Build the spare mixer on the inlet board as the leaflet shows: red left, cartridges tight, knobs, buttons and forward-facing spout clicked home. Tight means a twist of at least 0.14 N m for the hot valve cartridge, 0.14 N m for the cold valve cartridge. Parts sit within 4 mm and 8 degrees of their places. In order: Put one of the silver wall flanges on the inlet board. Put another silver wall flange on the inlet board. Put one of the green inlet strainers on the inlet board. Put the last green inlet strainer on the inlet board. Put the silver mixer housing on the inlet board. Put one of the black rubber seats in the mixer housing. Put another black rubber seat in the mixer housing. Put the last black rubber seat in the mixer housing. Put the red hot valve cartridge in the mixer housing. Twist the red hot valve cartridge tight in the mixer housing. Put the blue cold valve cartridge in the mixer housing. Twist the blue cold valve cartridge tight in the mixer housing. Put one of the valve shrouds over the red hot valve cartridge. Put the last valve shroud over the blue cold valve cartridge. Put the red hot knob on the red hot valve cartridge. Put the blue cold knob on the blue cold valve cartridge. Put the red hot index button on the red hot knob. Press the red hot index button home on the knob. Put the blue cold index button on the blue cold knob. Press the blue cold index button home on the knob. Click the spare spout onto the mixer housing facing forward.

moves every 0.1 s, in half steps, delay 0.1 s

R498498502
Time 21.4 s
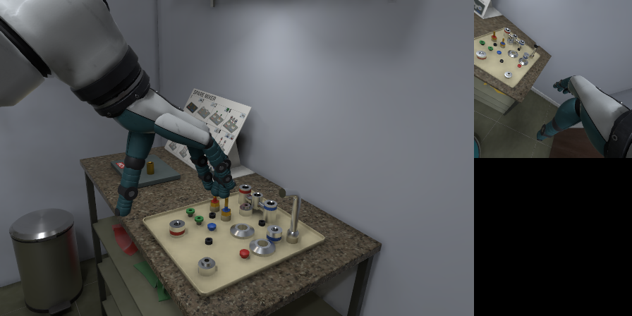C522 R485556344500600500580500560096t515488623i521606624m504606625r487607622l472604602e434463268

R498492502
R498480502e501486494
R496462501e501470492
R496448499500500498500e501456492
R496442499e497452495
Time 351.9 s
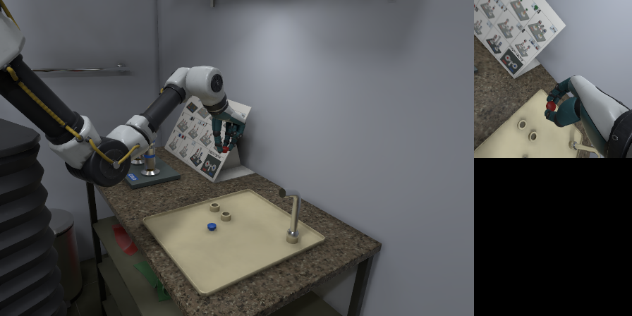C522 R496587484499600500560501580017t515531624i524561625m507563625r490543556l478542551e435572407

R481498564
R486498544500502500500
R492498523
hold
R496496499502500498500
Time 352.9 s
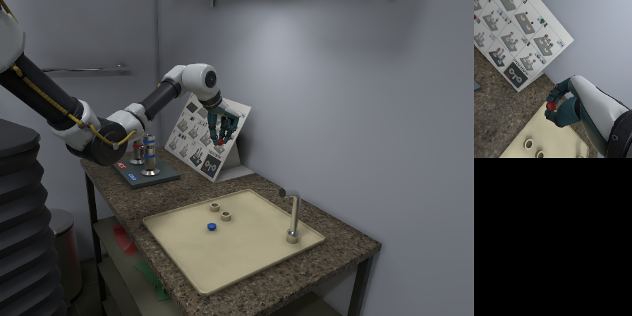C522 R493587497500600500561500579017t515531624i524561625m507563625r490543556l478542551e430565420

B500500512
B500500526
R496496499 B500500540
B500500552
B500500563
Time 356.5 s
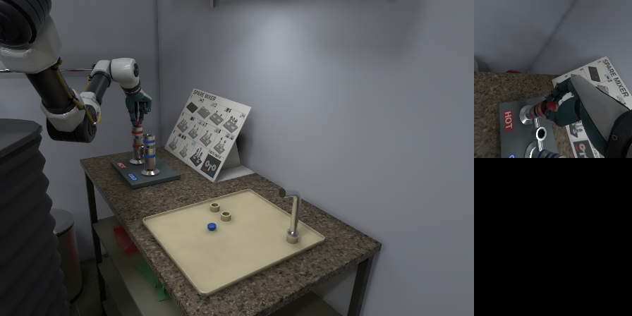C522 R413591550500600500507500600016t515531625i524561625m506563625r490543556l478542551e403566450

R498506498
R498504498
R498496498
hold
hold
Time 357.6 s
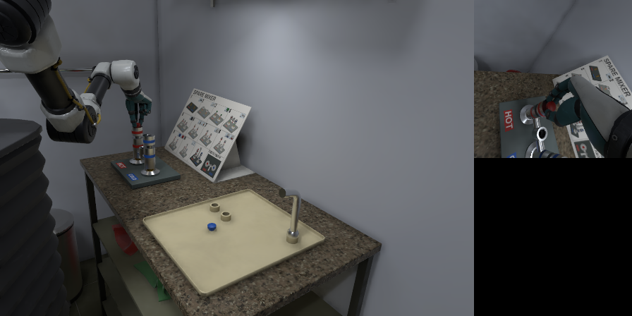C522 R413592550500600500507500600017t515530624i524561625m506563625r490543556l478542551e403566450

Rt500496500i500504500m500504500
Rt500494500i500509500m500507500r500499502l500499501
Rr500498503l501498503
Rm500502500r500497504l501498506
Rt500499500r500499506l500500504
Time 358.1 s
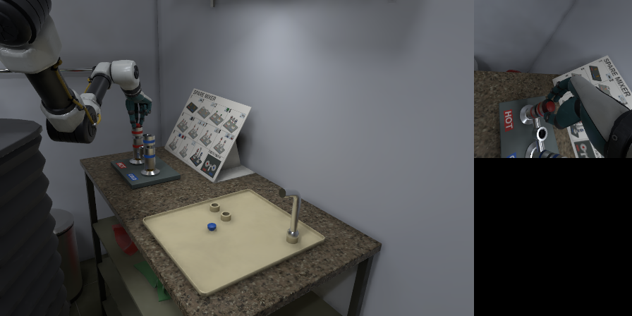C522 R413592550500600500507500600031t515524625i524569625m506570625r490541559l478540553e403566450

R498492500t500508500i500495500m501495500r500499507l500499505
R498480500t500507500r500500505
R498474500t500507500i499495500m500495500
Rt500505500i499495500m500495500
Rt500505500i500495500m500495500
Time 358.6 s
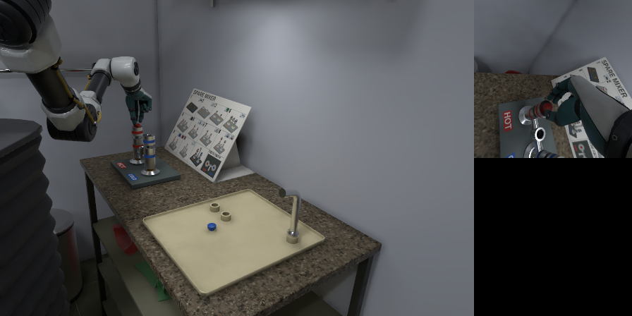C522 R413589550500600500507500600019t515531625i524564625m506565625r490540566l478539559e403565451

Rt500505500i500495500m500495500
Rt500506500i500495500m500495500
R498496498t500506500i500495500m500495500
Rt500506500i500495500m500495500
Rt500505500i500495500m500495500
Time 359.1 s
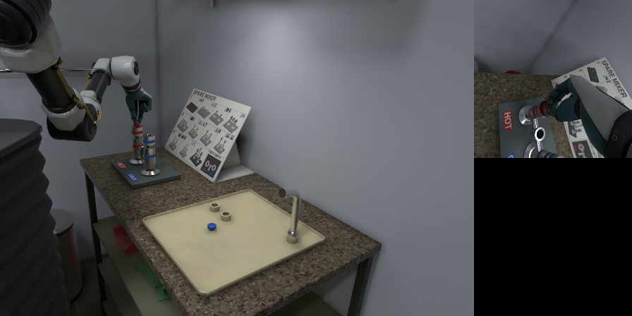C522 R413589550500600500507500600002t515539625i524556626m506557626r490540566l478539559e403565451

Ri500495500m500495500
R498498498t500505498i500498499m500498499r500500499
R498504498t501510496i499496498m500496498r500500497l501501498
R498508498t501511496i499495498m499495497
R498510498r500500497l501501497
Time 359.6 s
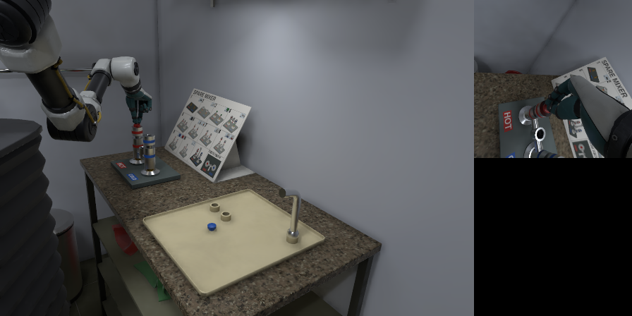C522 R413590550500600500507500600000t515544624i524552625m507553625r490540564l479539558e403565451

R498514498r500500497
Rm500496498r500500497l500500498
Rr500500497l500500498
Ri498496498r500500497l500500498
R498512498r500501497l500501498
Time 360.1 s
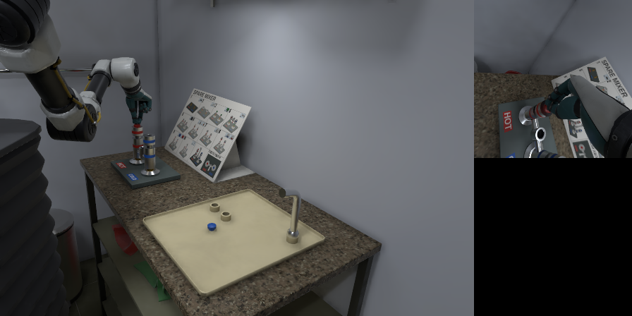C522 R413590550500600501507499600000t515545624i524551625m506552625r490540560l479540554e404565451

Rl500501498
Rr500501498l500501498
Rr500501498l500501498
hold
R498498500500500500500r500502499
R498500500
R498496500r499501500
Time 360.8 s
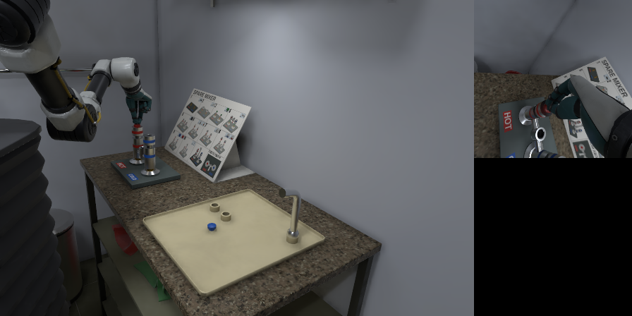C522 R413590550500600501507500600000t515545624i523552625m506552625r490542556l478542551e404565451

R499482496498500500500
R504472489
R517468473
R533476451500502500500t501507497i499497499m500498499
R553484430500508500500t501497499i500505500m500505500r500500503l501499503
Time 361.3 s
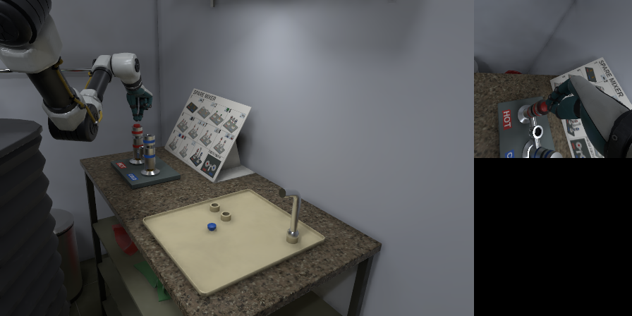C522 R415585547500600500508500600000t515544624i523552625m506552625r490543556l478542551e406567449

R566492414500512500500t500484500i502516501m500514500r501497505l501497505
R574496405500512500500t500479501i502516500m500514500r500498508l501498507
R576496404498512500500i500513500m500513501
R576496402498512500500r500500504l500500504
R574496401498510500500
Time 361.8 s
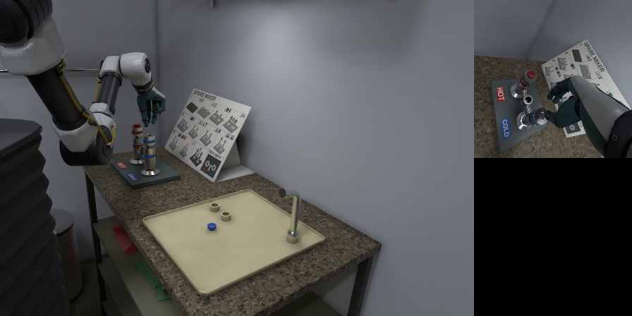C522 R432584527500600501516500599027t515526625i525568625m506567625r490541564l479539558e419576435

R576496402498510500500r500500501
R573498407498510500500r500500501
R563502420500512500500
R553506428500512500500
R548524433498510500500
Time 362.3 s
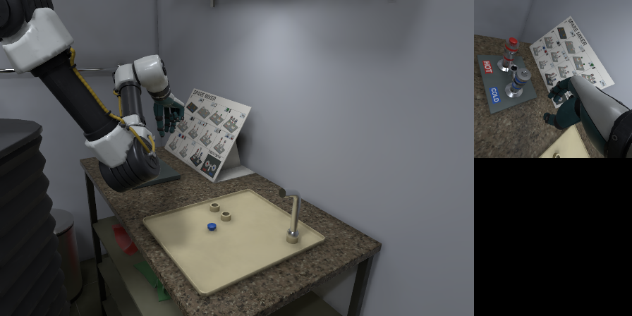C522 R451585503500600500526500597033t515523625i524571625m506570626r490540566l479539560e453574409

R548548435498510500500
R540570448500508502500
R522588467500506502500
R508598487500506500500
R500594498500506500500
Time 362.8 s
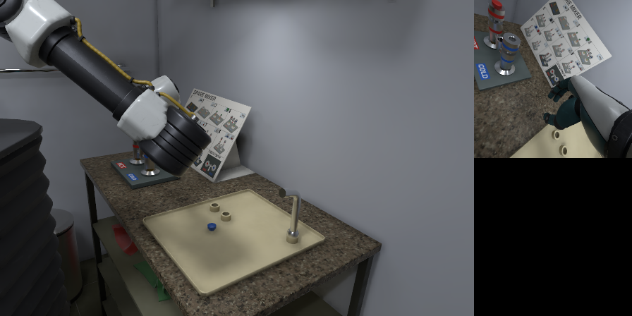C522 R462602488500600500534501594033t515523625i524571625m506570626r490540566l479539560e470561386

R498582502500504498500
R498564502500504498500
R498546500
R498520500
R498504500
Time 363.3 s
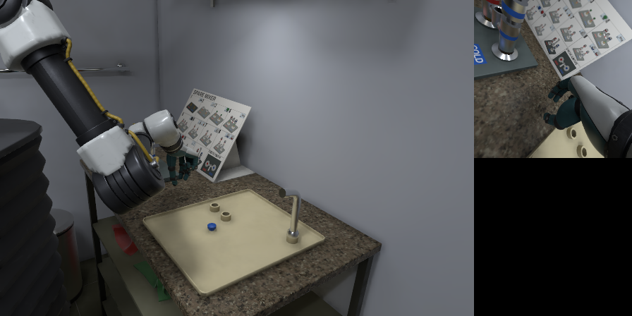C522 R463619488500600500537500593033t515523625i524571625m506570626r490540566l479539560e457571385

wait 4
R498498502
hold
hold
R498498502 B500500499
B500500490
B500500474
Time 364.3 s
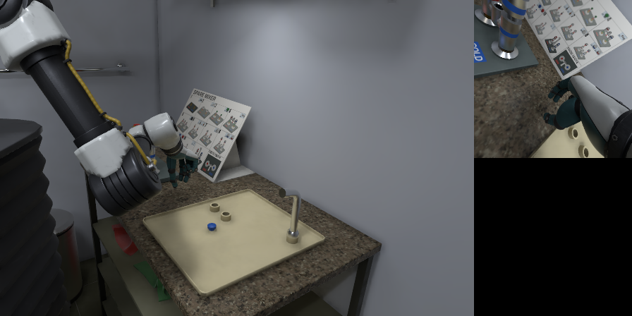C522 R463619488500600500537500593033t515523625i524571625m506570626r490540566l479539560e456572385

B500500457
B500500443
B500500434
B500500431
B500500431
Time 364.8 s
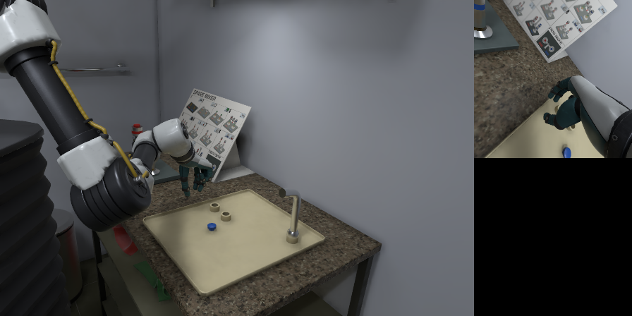C522 R479619468500600500554500584033t515523625i524571625m506570626r490540566l479539560e453572366

B500500437
B500500448
B500500462
B500500480
hold
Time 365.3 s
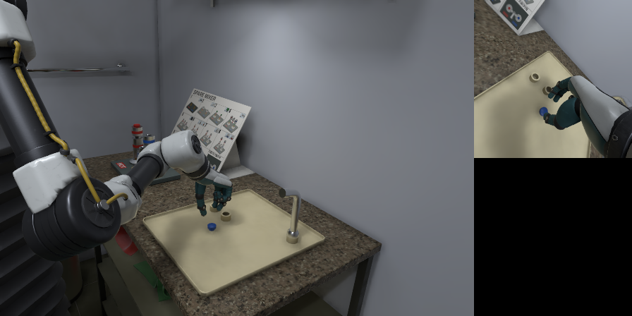C522 R491619446500600500569500572033t515523625i524571625m506570626r490540566l479539560e447572352

hold
B500500500
hold
hold
hold
hold
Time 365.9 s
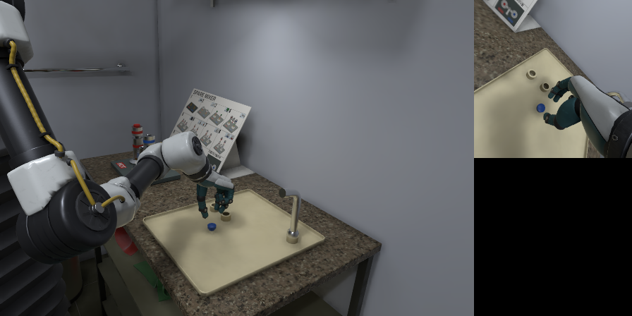C522 R492619445500600500569500572033t515523625i524571625m506570626r490540566l479539560e447572352

hold
R497512506
R495528507
R495540505
R497542504
R500534502
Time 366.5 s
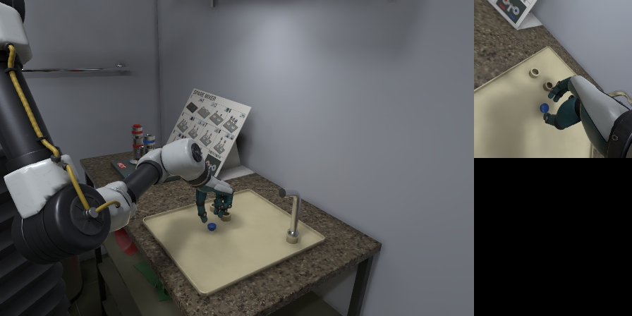C522 R491625446500600499569500572033t515523625i524571625m506570626r490540566l479539560e443575354

R500522502
R500512502
R498506502
hold
R498498502
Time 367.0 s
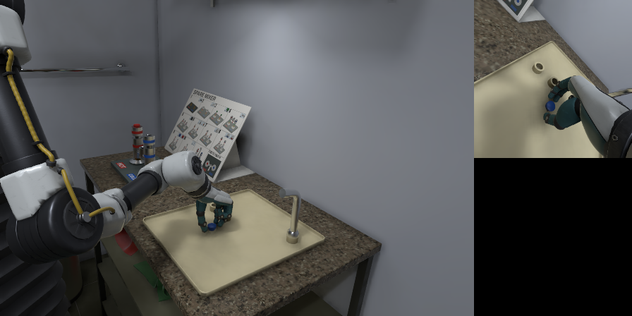C522 R491631446500600499569500572033t515523625i524571625m506570626r490540566l479539560e440577356

Rt500506500i500495500m500494500
hold
Rt500506500i500495500m500494500
Rt500505500i500495500m500494500
Rt500505500i500495500m500494500
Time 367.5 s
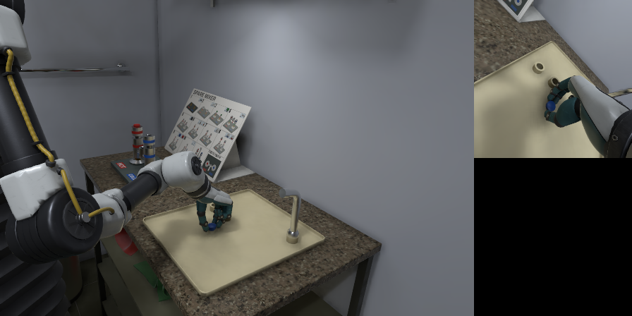C522 R491631446500600500569500572021t515529625i524565625m506564626r490540566l479539560e440577356

Rt500500499i500495500m500499499
Rm500500499
Rt500508498i499499499m500496498r500500499l500500499
Rt501513497i499498499m500493498r500500497l500500497
Rt501511498m500494499l501500497
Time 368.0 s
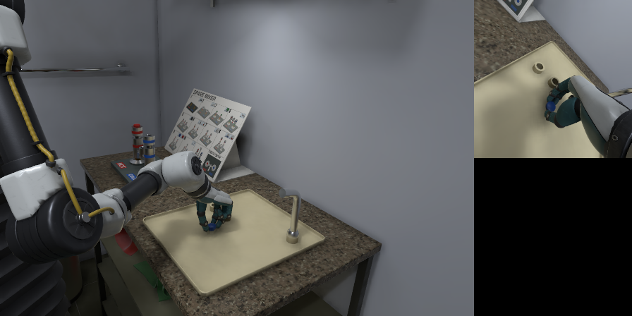C522 R491631446500600500569500572018t515529624i524562625m506563626r490540565l478539559e440577356

Rm500494498r500500497
R498496502t500508498i500496499r500500497l501501498
R498490502l500500498
R497478504500498500500r500500497l500500498
R487464516500492500500t500509498l500500498
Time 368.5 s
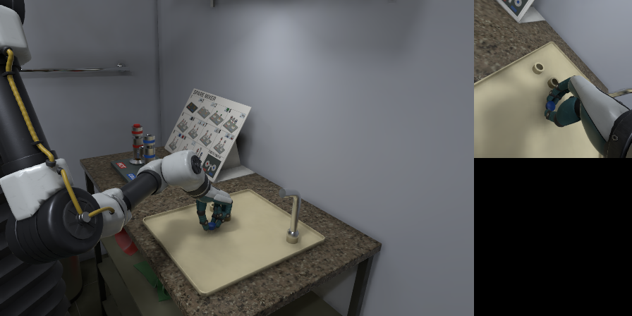C522 R491630446500600500569500572017t515530624i524562625m507563626r490540561l479540555e440577356

R474452530500482500500
R463436548500474500500i499497499r500501498l500501498
R455422559500468500500
R450414566500464500500
R447412568500462500500r500501499
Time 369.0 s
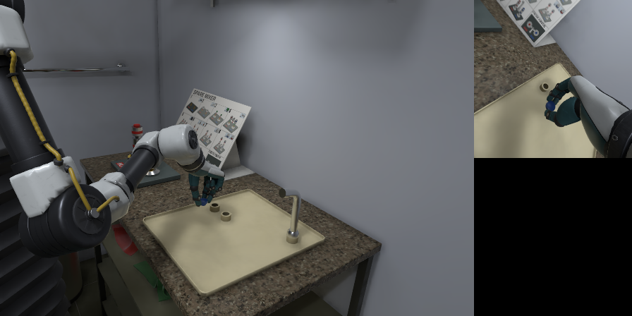C522 R483615457501600500553500585017t515530625i524562625m507562626r490541558l478541553e442577361

R445410571500460502500t500510498i499496499
R442414573500460502500t500511497m500493498r499501499l500501499
R437422578500460500500t500512497i499495499r499501499
R434434584500458500500t500511498i499496499m499494498
R429448591500450500500t500509498i500497499
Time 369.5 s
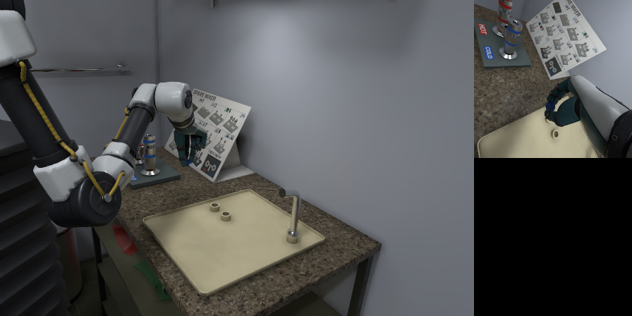C522 R468594475500600500520500598017t515530625i524562626m507563626r490542557l478542552e438581383

R427462593500444500500
R424476596500442500500
R424486596500442500500t500510497i499496499
R424492596500444500500t500511497m500493497
R422494596500444500500t500512497i499495499
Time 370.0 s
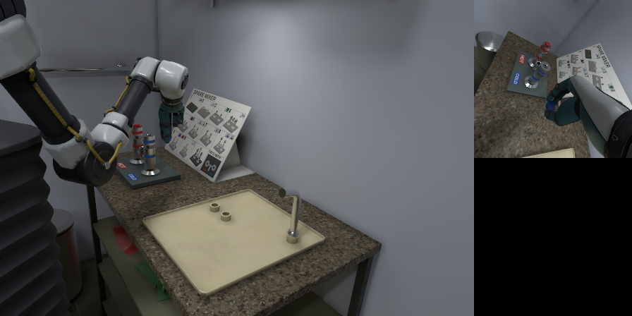C522 R450587500500600500470500595017t515531625i524562625m506563626r490542557l478542552e425576415

R425496590500448500500
R432496584502452500500r500501499
R443496567502462500500
R456496551502470500500
R470496533502480500500
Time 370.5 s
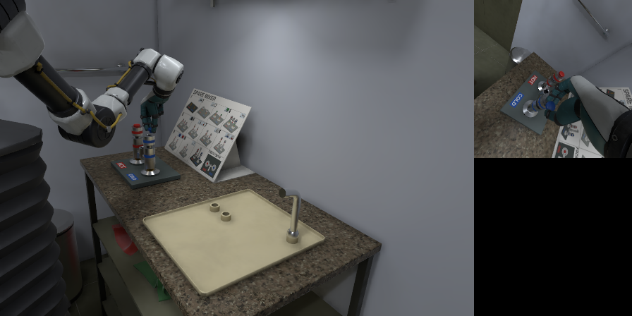C522 R433587522500600499434501575017t515531625i524561626m506562626r490543556l478542551e419562437

R482496519502488500500
Rt499510497i499496498
Rt499508498i499497499m500494498
Rr500500501
Rt500509497m500495498
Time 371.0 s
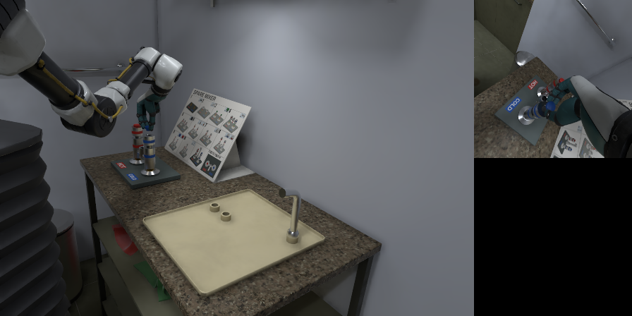C522 R430587526500600500428500569017t515530625i524561625m506562626r490543556l478542551e418557442

R496498499r500499501
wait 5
R496496497
hold
hold
R498496498
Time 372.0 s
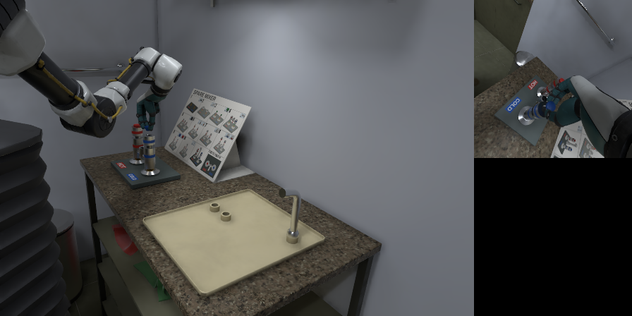C522 R430587526500600500428500570017t515530624i524562625m506563626r490542557l478542551e418557441

hold
R498498498
R498502498
R498506498
R498506498
R498506498
R498506500
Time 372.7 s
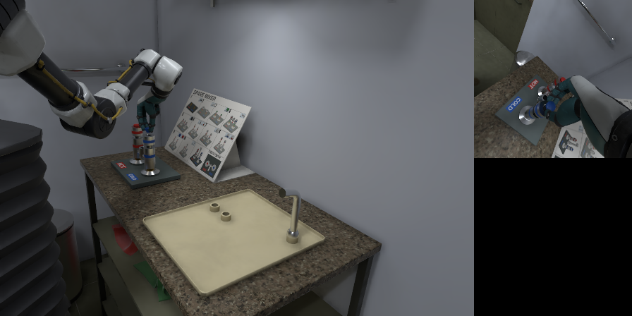C522 R430589525500600500428500570017t515530624i524562625m506563626r490542557l478542551e418558441

R498508500
R498508498
R498508498
R498506500
R498506500
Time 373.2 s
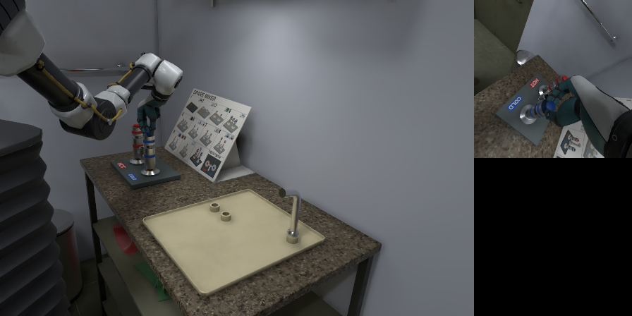C522 R430592525500600500428500570017t515530624i524562625m506563626r490542557l478542551e418558440

R496506497
R496496497
Rt499509498
Rm500494498
Rr500501499
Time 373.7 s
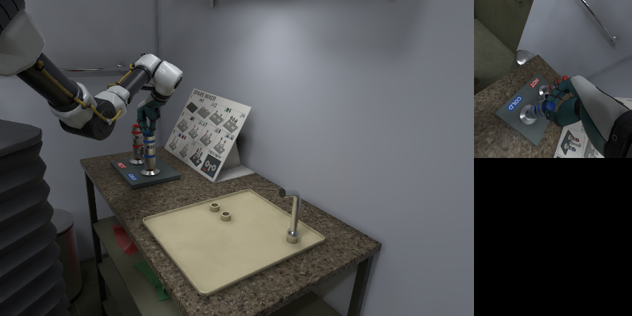C522 R430592525500600500428500570017t515530624i523561625m506562626r490542557l478542551e418559440

Rt500510498
hold
Rt500507498m500495498
Rt500502499i500499499m500498499
Rt500499500i500501500m500501500
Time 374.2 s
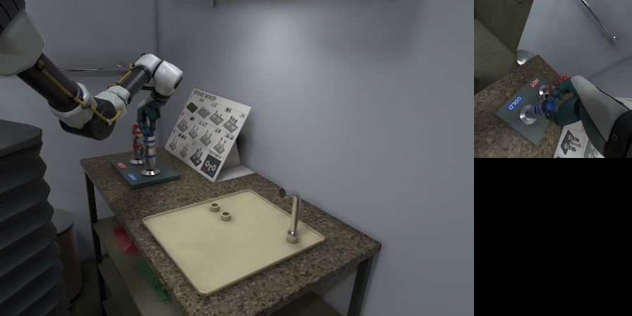C522 R430592525500600500428500570017t515530625i523561625m506563626r490543556l478542551e418559440

Rt500497500i500504500m500503500
Rt500495500i500506500m500505500
Rt500493499i500507500m500508499r500498503l500499501
Rt500497499m500505499r500499503l501497503
Rt500499500r500498506l501498505
